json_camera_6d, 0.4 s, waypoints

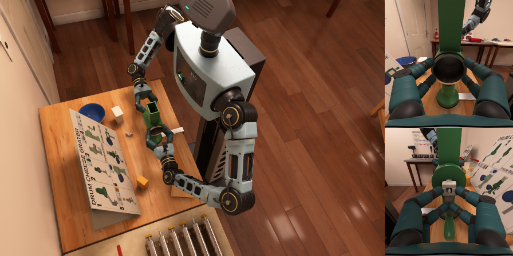R -198 -77 1412, 32 88 -36, -94 24 -26, 17, tips 19 -16 129, 19 17 130, -19 9 128, -19 -7 128. L -153 16 1337, -36 -81 46, 93 -28 24, 50, tips 19 33 130, 19 -33 131, -19 -33 131, -19 33 131. Base. Camera 1301, 8 -52 -85
{"right": {"position": [-0.198, -0.077, 1.412], "rotation": [0.140, -0.420, -0.897, -0.936, 0.239, -0.258], "gripper": 0.017, "thumb": [0.019, -0.016, 0.129], "index": [0.019, 0.017, 0.130], "middle": [-0.019, 0.009, 0.128], "ring": [-0.019, -0.007, 0.128]}, "left": {"position": [-0.153, 0.016, 1.337], "rotation": [0.066, -0.511, -0.857, 0.931, -0.279, 0.238], "gripper": 0.050, "thumb": [0.019, 0.033, 0.130], "index": [0.019, -0.033, 0.131], "middle": [-0.019, -0.033, 0.131], "ring": [-0.019, 0.033, 0.131]}, "base": [0.000, 0.000, 0.000]}

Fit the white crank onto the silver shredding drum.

{"right": {"position": [-0.196, -0.075, 1.411], "rotation": [0.131, -0.423, -0.897, -0.940, 0.235, -0.248], "gripper": 0.003, "thumb": [0.019, 0.004, 0.120], "index": [0.019, -0.015, 0.110], "middle": [-0.019, -0.007, 0.120], "ring": [-0.019, 0.006, 0.121]}, "left": {"position": [-0.154, 0.015, 1.338], "rotation": [0.079, -0.515, -0.853, 0.928, -0.274, 0.252], "gripper": 0.036, "thumb": [0.019, 0.013, 0.125], "index": [0.025, 0.000, 0.120], "middle": [-0.013, 0.000, 0.120], "ring": [-0.013, 0.000, 0.120]}, "base": [0.000, 0.000, 0.000]}
